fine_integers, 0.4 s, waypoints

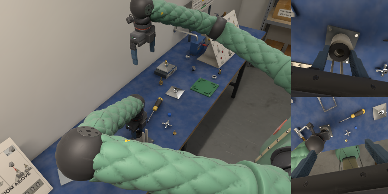R 740 8 447, 0 0 -100, 0 -100 0, 110. L 700 137 71, 0 0 -100, 0 -100 0, 45. Base. Camera 232 652 965, 45 -57 -68, -80 -60 -3
74006,824,44709,31391,1,-27,11000,70028,13665,7119,31405,-77,46,4522,0,0,0

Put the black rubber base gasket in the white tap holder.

74010,821,44709,31387,0,-30,11000,70062,13549,7455,31416,-78,43,4238,2,-7,-1
